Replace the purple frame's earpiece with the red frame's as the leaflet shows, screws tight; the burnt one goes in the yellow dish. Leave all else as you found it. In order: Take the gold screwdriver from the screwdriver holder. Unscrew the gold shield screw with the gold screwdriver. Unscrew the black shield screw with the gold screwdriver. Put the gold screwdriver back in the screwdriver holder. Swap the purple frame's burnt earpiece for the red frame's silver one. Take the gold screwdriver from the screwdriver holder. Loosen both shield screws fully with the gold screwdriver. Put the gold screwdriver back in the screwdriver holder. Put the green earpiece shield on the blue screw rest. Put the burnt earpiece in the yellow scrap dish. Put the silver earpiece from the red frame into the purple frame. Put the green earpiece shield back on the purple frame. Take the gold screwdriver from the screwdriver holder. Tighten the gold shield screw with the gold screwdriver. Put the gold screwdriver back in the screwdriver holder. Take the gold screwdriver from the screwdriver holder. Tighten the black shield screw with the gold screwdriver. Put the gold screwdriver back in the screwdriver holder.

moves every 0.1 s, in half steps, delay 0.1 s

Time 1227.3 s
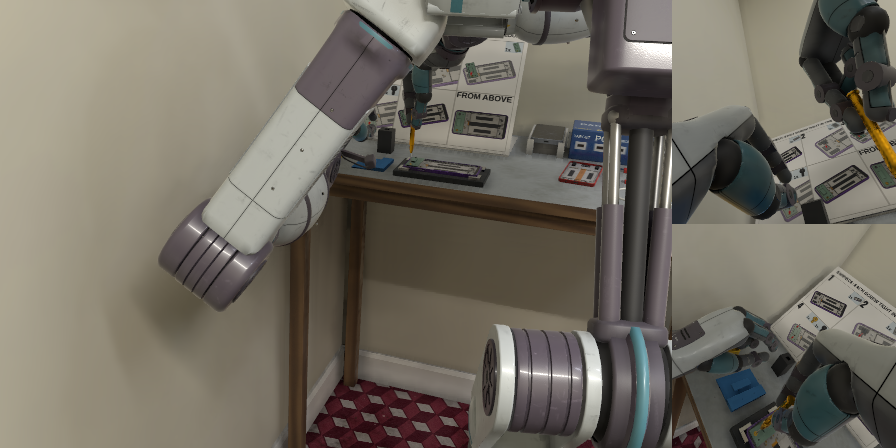C523 R541585597495600508478491597000t521546653i525569655m509556579e665513566 L521594622545536582504591458000t522455654i525429655m509445593e463602460

R500506500501526498500
R500506500500526497500
R498506499500526497500
R500506500501526498500
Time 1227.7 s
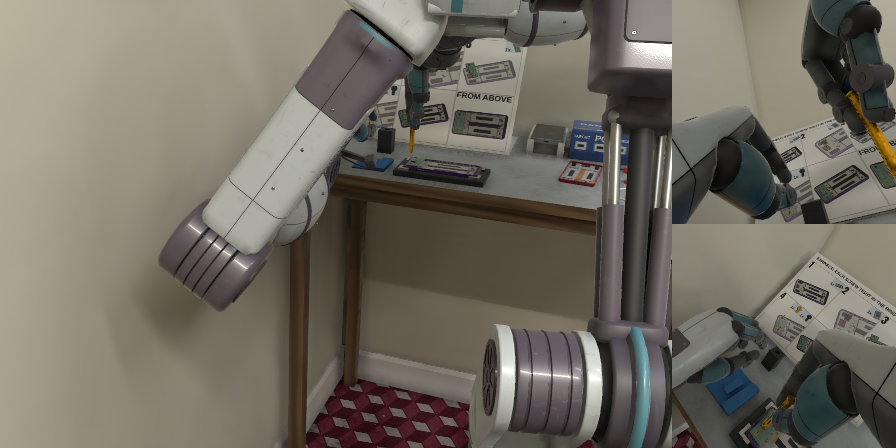C523 R541586597497600509498491600000t521546653i525569655m509556579e658515567 L521594622545536582504591458000t522455654i525429655m509445593e463602460

R500506500501524498500
R500506500498524499500
R499506502498526499500
R499506502500526497500
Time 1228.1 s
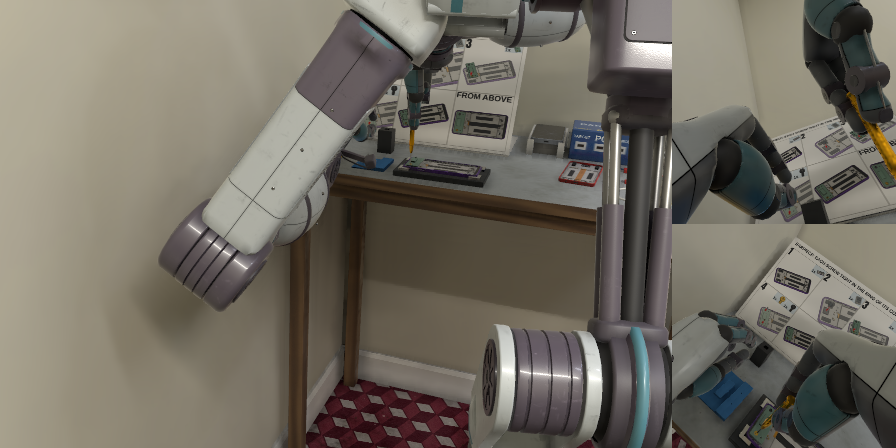C523 R541586597498600509514491599000t521546653i525569655m509556579e654517568 L521594622545536582504591458000t522455654i525429655m509445593e463602460

R500506500500526497500
R500506500501526498500e466498503
R500506500501526498500
R500506500500526497500
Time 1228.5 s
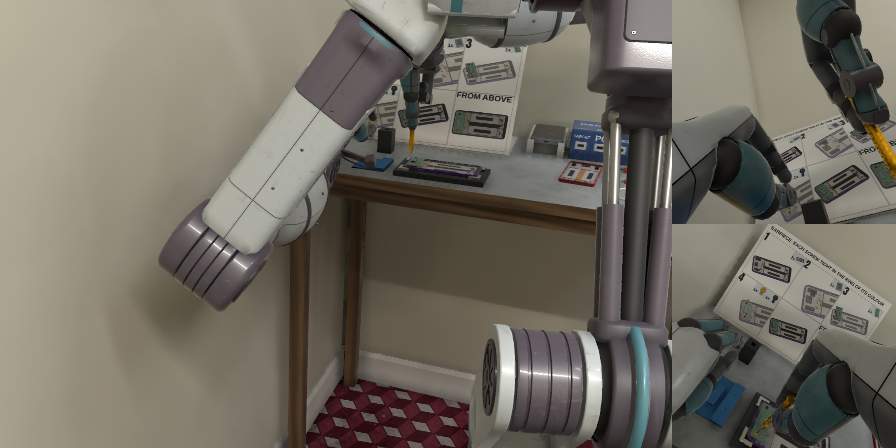C523 R541585597500600510533491594000t521546653i525569655m509556579e647518568 L521594622545536582504591458000t522455654i525429655m509445593e463601460

R500506500498524499500
R499506502500524500500
R499506502501526498500
R500506500500526497500
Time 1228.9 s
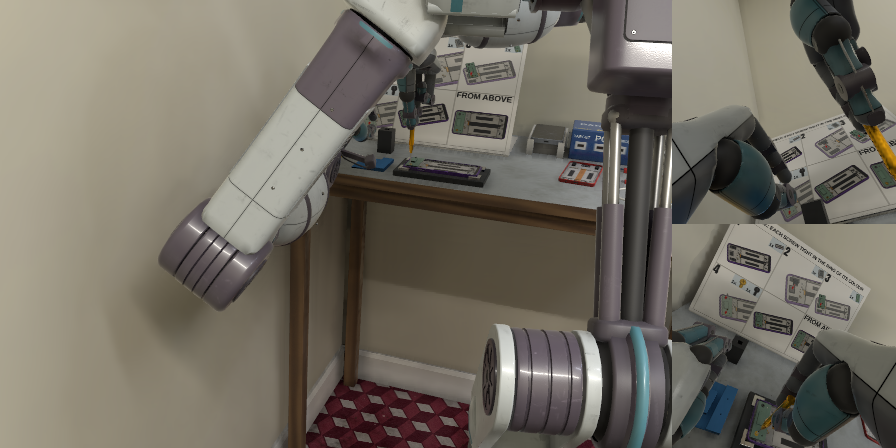C523 R541586597501600509549491587000t521546653i525569655m509556579e642520568 L521594622545536582504591458000t522455654i525429655m509445593e463601460

R500506500498526499500
R499506502498526499500
R500506503501526498500
R500506500501524498500e471492499
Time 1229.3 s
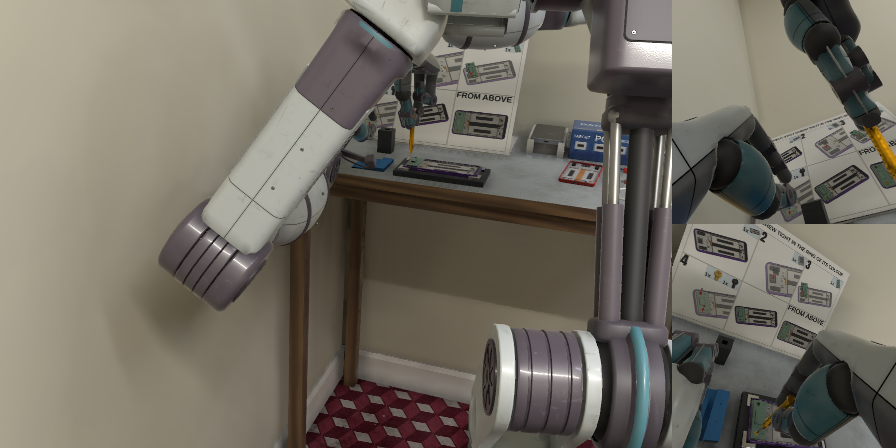C523 R541586597503600508565491576000t521546653i525568655m509556579e636523568 L521594622545536582504591458000t522455654i525429655m509445593e463601460

R498506499498524499500e469468503
R500506500498526499500e469462503
R500506500498524499500e472468502
R502506501498520499500e477474501
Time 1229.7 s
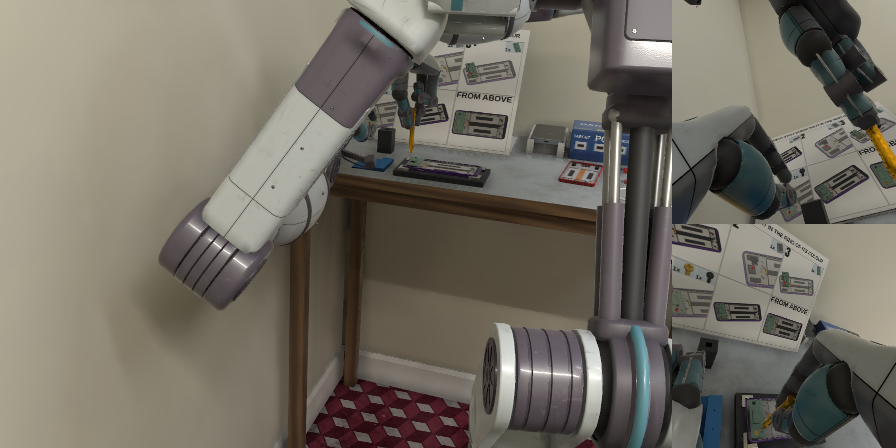C523 R541586597505600508577491563000t521546653i525568655m509556579e630518568 L521594622545536582504591458000t522455654i525429655m509445593e463601460

R502506501500516500500e482480502
R503506500500512500500
hold
hold
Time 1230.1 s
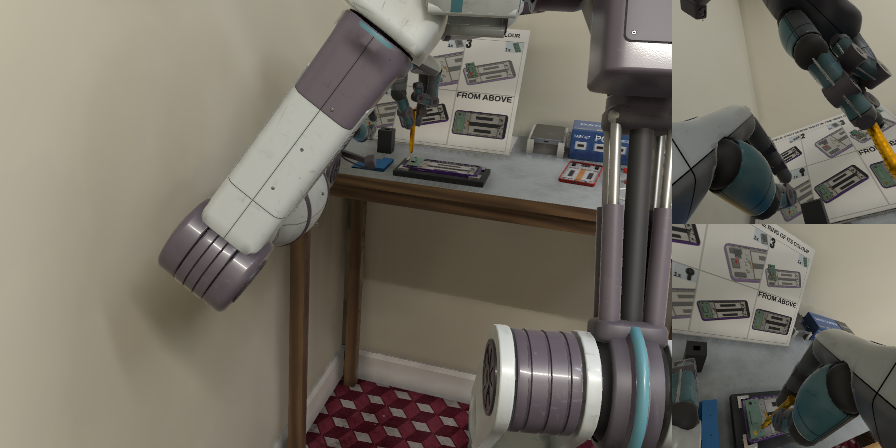C523 R542586597506600507584491554000t521546653i525568655m509556579e626514569 L521594622545536582504591458000t522455654i525429655m509445593e463601460

hold
R499506502498506499500e491492499
R499506502498510499500e486486500
R499506502500514500500e483484500
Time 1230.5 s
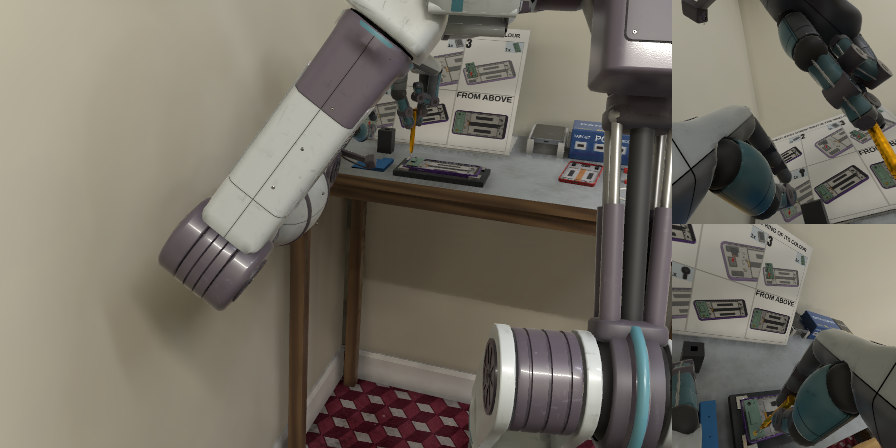C523 R542586597506600507585491552000t521546653i525568655m509556579e625513569 L521594622545536582504591458000t522455654i525429655m509445593e463601460

R499506502500518500500e480486498
R499506502498522499500e475484497
R499506502498524499500e475484497
R500506500500526500500e475486497
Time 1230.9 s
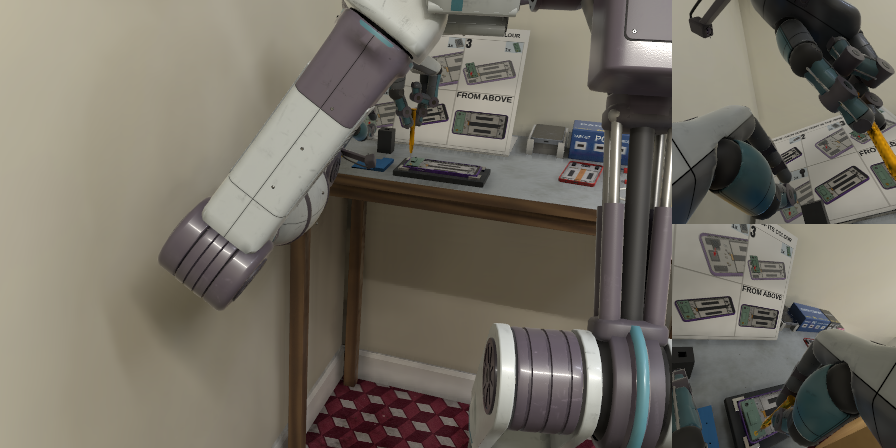C523 R541586597507600506592491539000t521546653i525568655m509556579e621509568 L521594622545536582504591458000t522455654i525429655m509445593e463601460

R500506500500526500500e476486496
R502506501498524499500e478488497
R502506501498524499500e478490497
R502506501498526499500e480492498
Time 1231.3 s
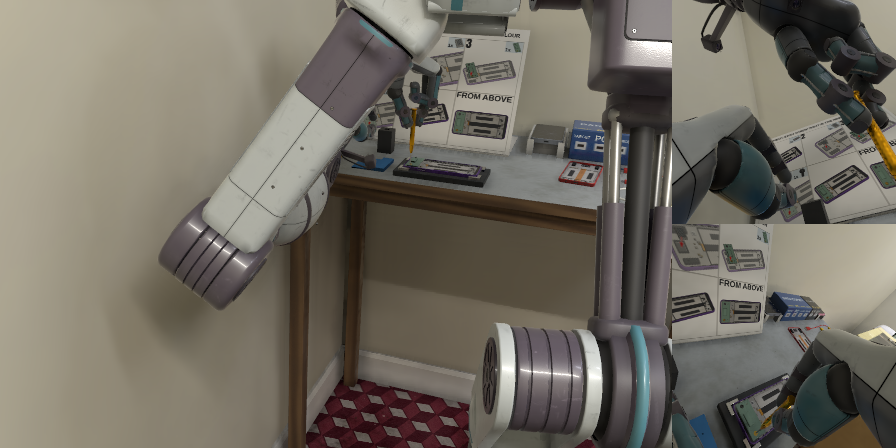C523 R541586597508600505597491522000t521546653i525568655m509556579e616506568 L521594622545536582504591458000t522455654i525429655m509445593e463601460

R499506502500526500500e481492496
R499506502500526500500e481496496
R499504502498526499500e482496495
R500504500498526499500e483498496
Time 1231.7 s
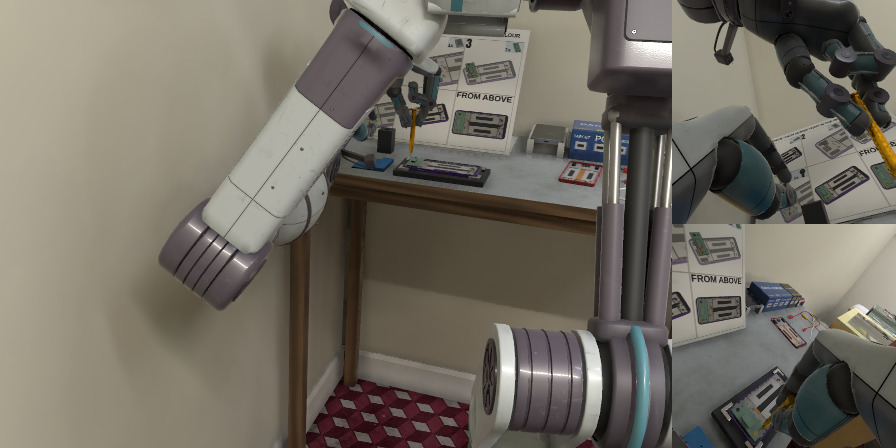C523 R541586597509600503600491500000t521546653i525569655m509556579e611503567 L521594622545536582504591458000t522455654i525429655m509445593e463601460

R502504501498524499500e487496498
R502504501499524502500e487498498
R499504502499526502500
R499506502500526500500e486502495
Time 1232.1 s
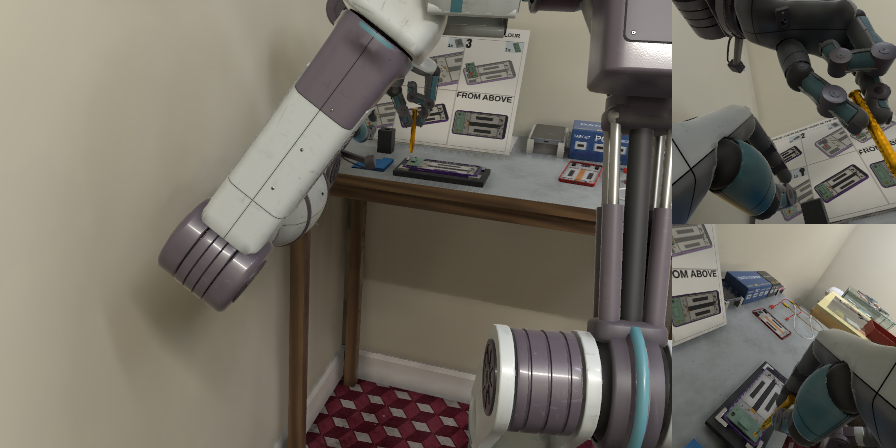C523 R541585597509600501598491484000t521546653i525569655m509556579e610503566 L521594622545536582504591458000t522455654i525429655m509445593e463601460

R500506500498526499500
R499504502498524499500e491500499
R500506503500524500500
R500504500500526500500e496504499
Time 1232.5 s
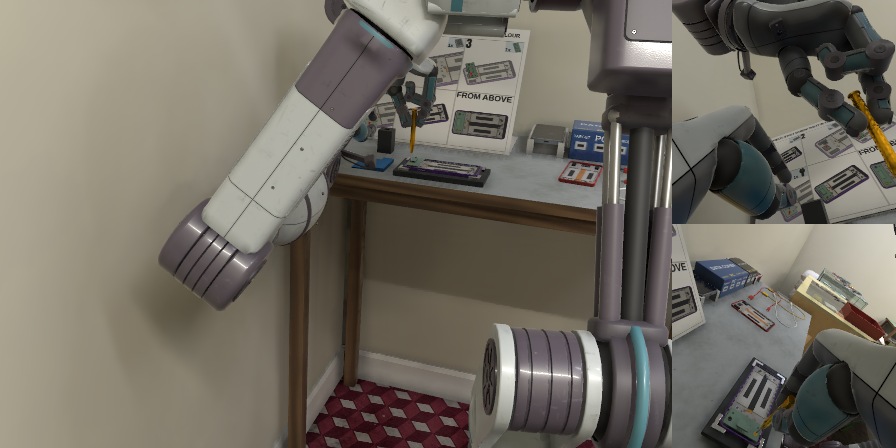C523 R541586597510600499593491464000t521546653i525569654m509556579e607503566 L521595622545536582504591458000t522455654i525429655m509445593e463602460

R500504500499526502500
R500506500497524500500
R502504501498524499500e497508498
R502504501500526500500
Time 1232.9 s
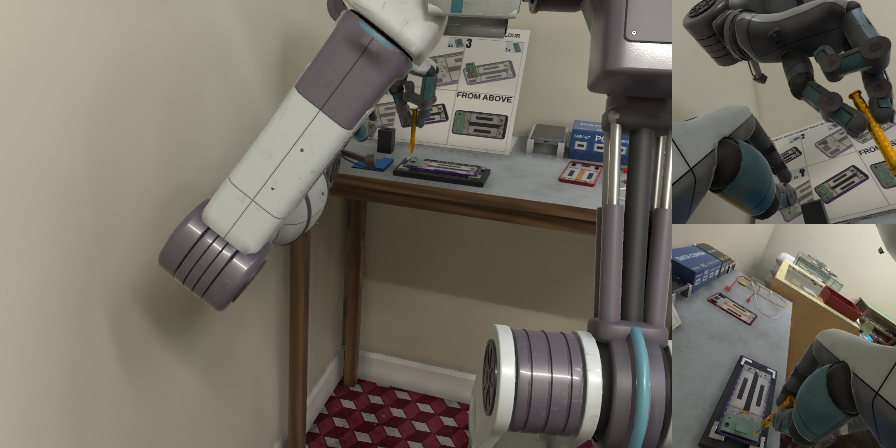C523 R541586597509600497586491449000t521546653i525569655m509556579e607504566 L521594622545536582504591458000t522455654i525429655m509445593e463602460

R500504503500526500500
R502504501499526502500i503482493
R500506500500524500500
R502504501500524500500
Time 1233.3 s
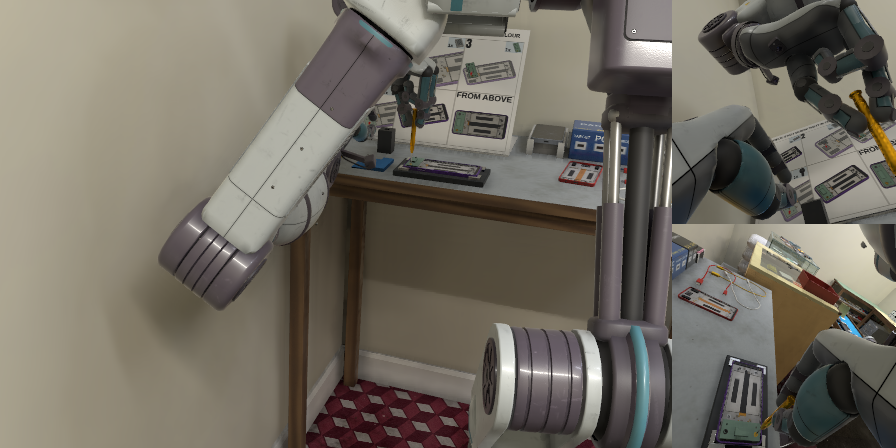C523 R542586597508600496574491434000t521546653i525569655m509556579e607506566 L521594622545536582504591458000t522455654i525429655m509445593e463601460

R499504502500526500500
R500506503499526502500e510522502
R502506501499526502500
R502506501497526500500e515528503
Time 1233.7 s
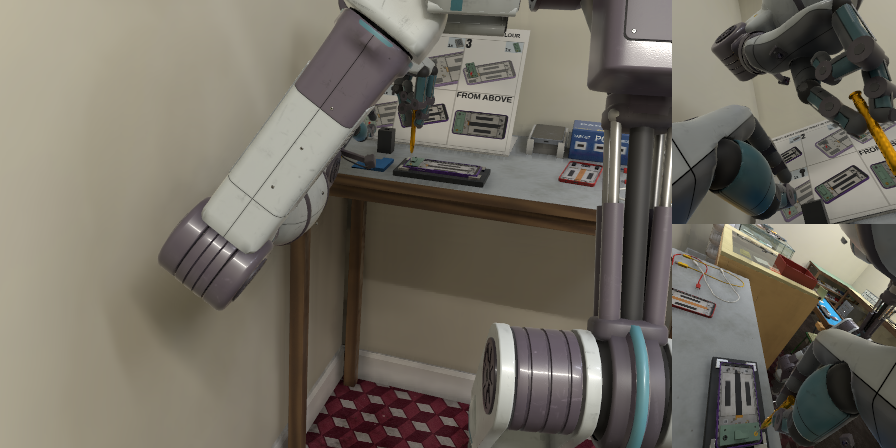C523 R541586597508600494561491421000t521546653i525569655m509556579e609509566 L521594622545536582504591458000t522455654i525429655m509445593e463601460

R502506501498524499500e515532503
R500506503500524500500
R500506503500526500500
R502504501499524502500
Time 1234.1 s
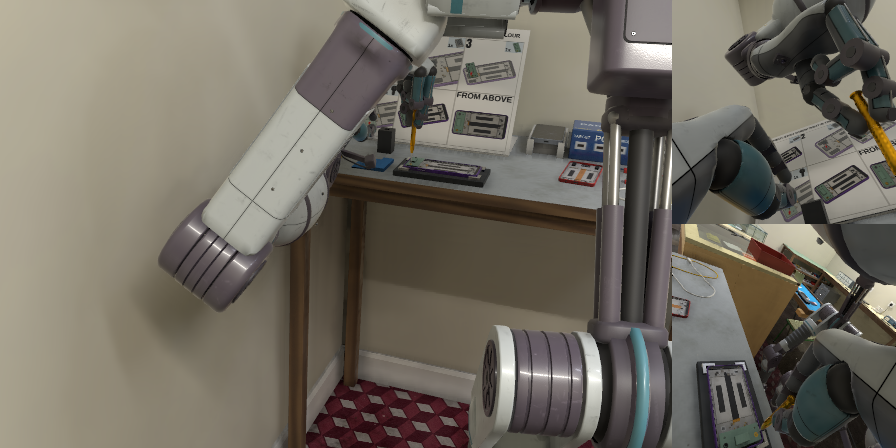C523 R541586597507600493545491411000t521546653i525569655m509556579e612514567 L521594622545536582504591458000t522455654i525429655m509445593e463602460

R502504501499520502500
R500506500500516500500
R500506500500512500500
hold
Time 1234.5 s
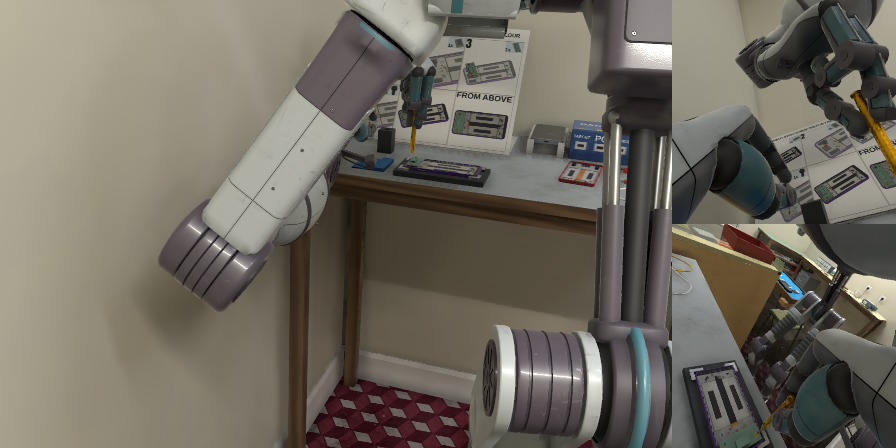C523 R541586597506600492532491406000t521546653i525569655m509556579e615515567 L521594622545536582504591458000t522455654i525429655m509445593e463602460

hold
R499504502
hold
hold
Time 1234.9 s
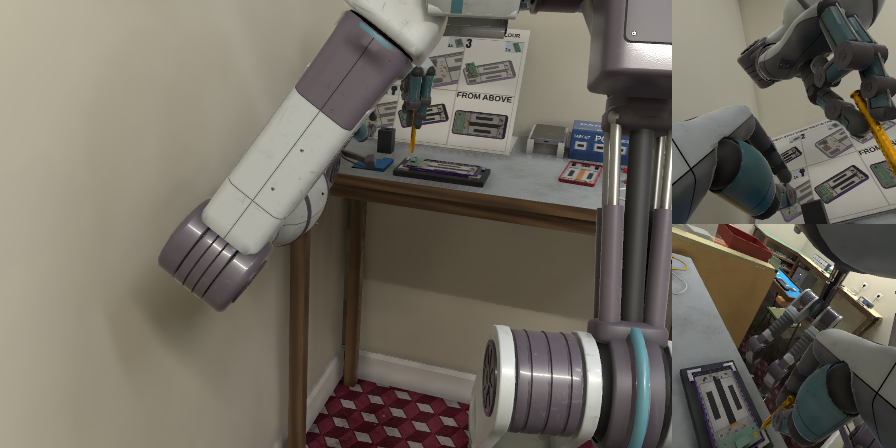C523 R541586597505600492531491405000t521546653i525569655m509556579e616515567 L521594622545536582504591458000t522455654i525429655m509445593e463602460

R502506501500504500500
R502506501500510500500
R502506501500514500500
R502506501500518500500
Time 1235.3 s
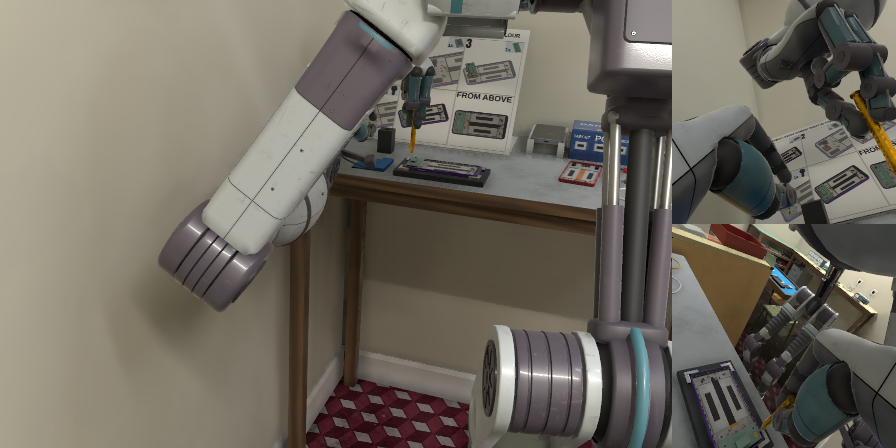C523 R541586597505600492526491404000t521546653i525569655m509556579e616515567 L521594622545536582504591458000t522455654i525429655m509445593e463602460

R502504501499522502500
R502504501499524502500
R502506501500526500500
R502504501500526500500
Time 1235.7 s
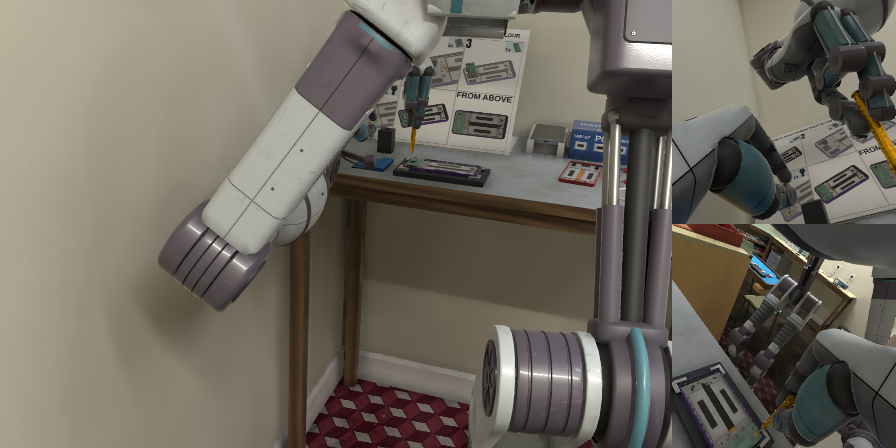C523 R542586597504600491510491401000t521546653i525569655m509556579e621516568 L521594622545536582504591458000t522455654i525429655m509445593e463602460

R500504503499526502500
R502504501499526502500t504518494
R502504501500526500500
R502504501500524500500
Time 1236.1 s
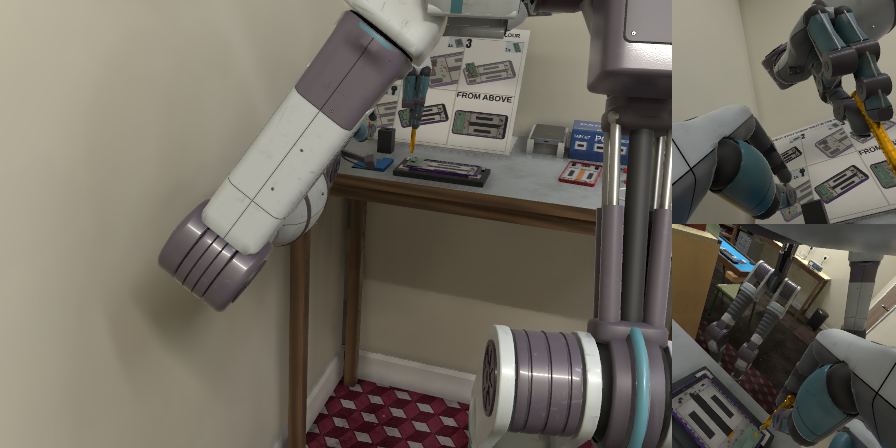C523 R541586597502600490491491401000t521546653i525569655m509556579e626518569 L521594622545536582504591458000t522455654i525429655m509445593e463602460

R500504500499524502500
R500504500499526502500
R502504501499526502500
R502504501500526503500
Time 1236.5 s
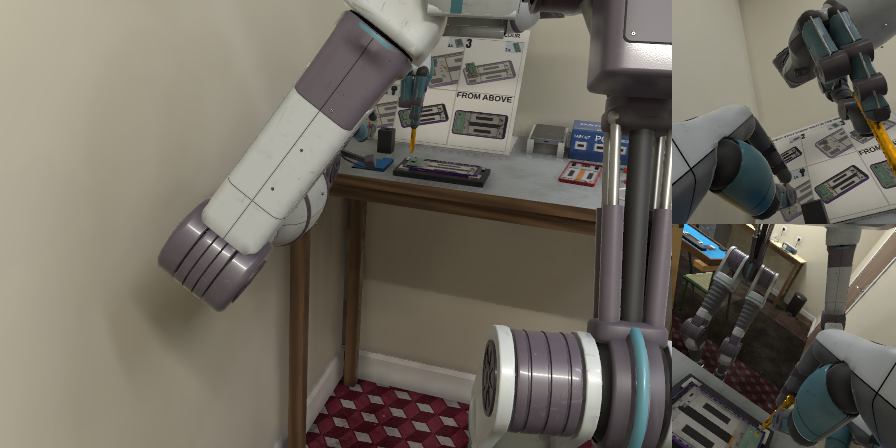C523 R541586597500599490473490404000t521546653i525569655m509556579e633519569 L521594622545536582504591458000t522455654i525429655m509445593e463602460

R503504502502526501500
R502504501500526500500
R502504501499526502500
R500504500499524502500
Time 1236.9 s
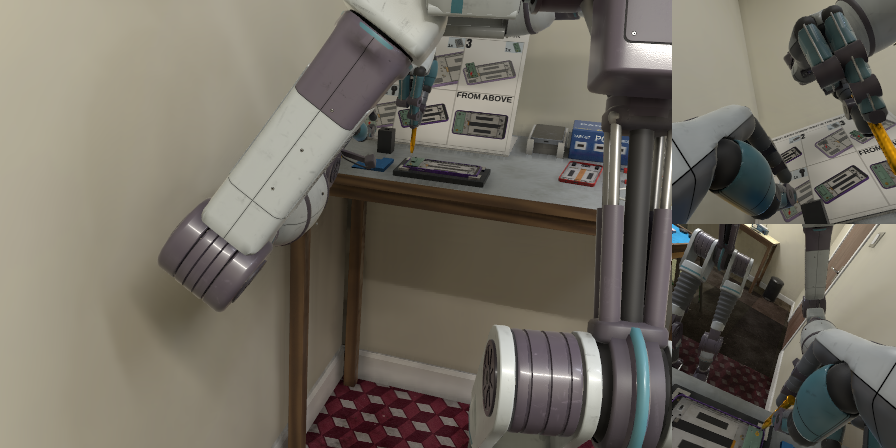C523 R541586597499600490455491411000t521546653i525569655m509556579e640519569 L521594622545536582504591458000t522455654i525429655m509445593e463602460

R502504501499524502500
R500504500500526500500
R502504501502526501500
R502504501500526503500
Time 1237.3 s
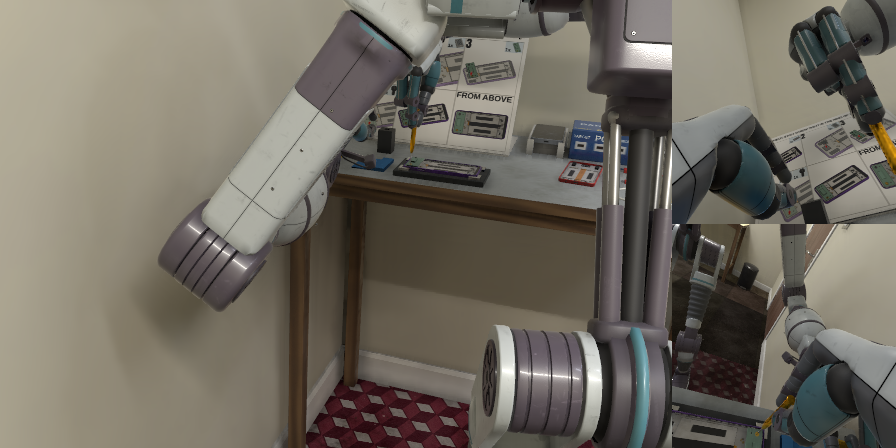C523 R541586597497600491439491421000t521546653i525569655m509556579e647520568 L521594622545536582504591458000t522455654i525429655m509445593e463602460

R502504501499526502500
R500504500500526500500
R502504501502526501500
R503504500500524503500
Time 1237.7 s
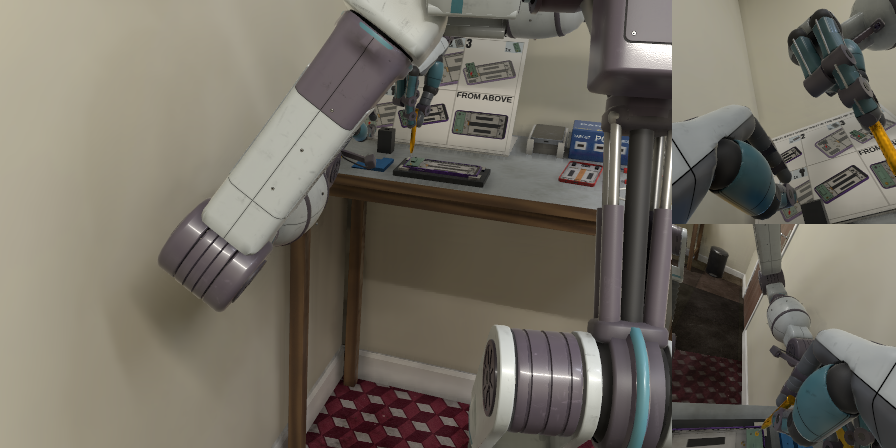C523 R541586597495600492425491434000t521546653i525569655m509556579e655519567 L521594622545536582504591458000t522455654i525429655m509445593e463602460

R503504500499524502500
R500504500500526500500
R500504500502526501500
R501504498502524501500
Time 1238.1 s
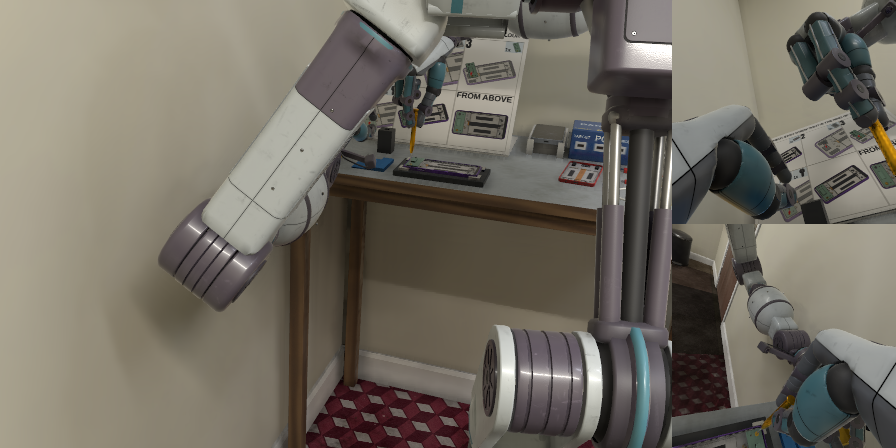C523 R541586597494600493414491449000t521546653i525569655m509556579e661518566 L521594622545536582504591458000t522455654i525429655m509445593e463602460

R502504501500524500500
R500504503500526500500
R502504501502526501500
R503504500500524503500
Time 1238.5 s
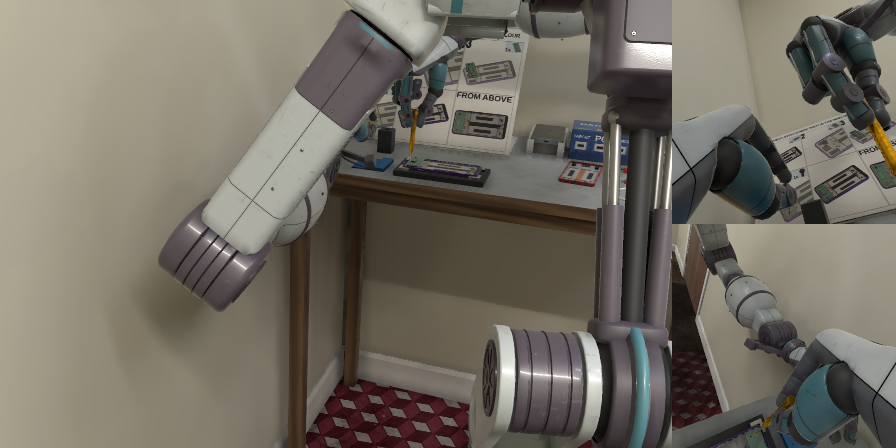C523 R541586597493600494406491466000t521546653i525569655m509556579e667516565 L521594622545536582504591458000t522455654i525429655m509445593e463602460

R502504501499524502500
R502504501500522500500
R502504501503516500500
R502504501502510501500
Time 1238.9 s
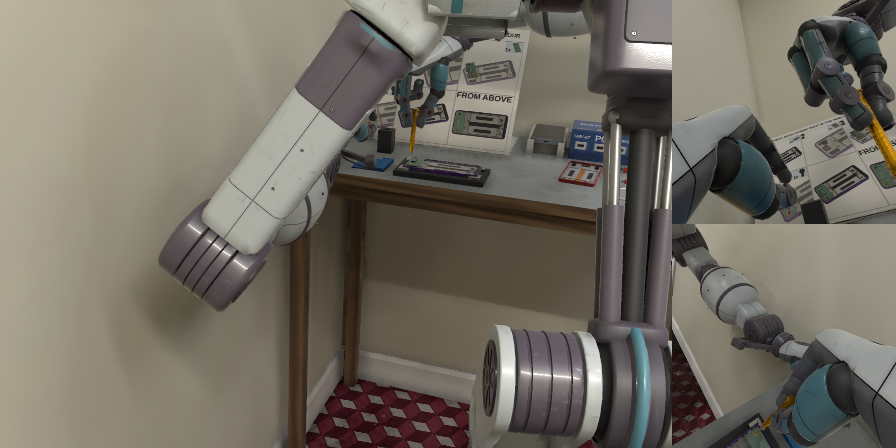C523 R542586597491600495402491482000t521546653i525569655m509556579e671512564 L521594622545536582504591458000t522455654i525429655m509445593e463602460

R500504500500506500500
hold
hold
R502498501
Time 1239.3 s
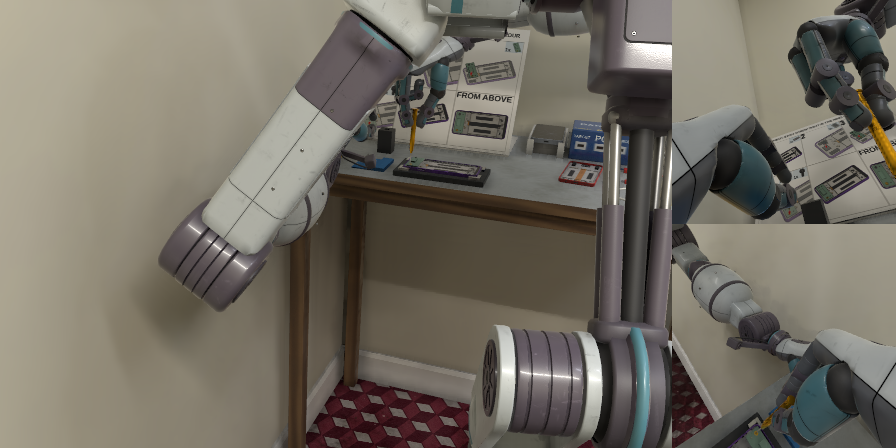C523 R541586597491600496401491486000t521546653i525569655m509556579e673510564 L521594622545536582504591458000t522455654i525429655m509445593e463602460

R502494501500498500500
R502494501499490502500
R500494500499480502500
R500496500500470500500
